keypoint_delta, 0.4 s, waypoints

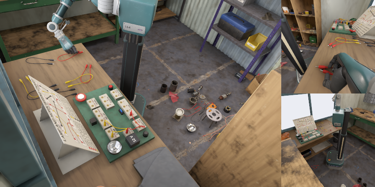R -341 996 1261, 46 85 26, 49 0 -87, 7, tips 17 31 107, 18 63 108, 6 44 74, -10 40 66, -21 39 59. Base. Camera 1791, 10 74 67, 99 -14 0

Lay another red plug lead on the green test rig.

R501513500500500502503499493t500500500i500500500m499500500r500501500l500500500
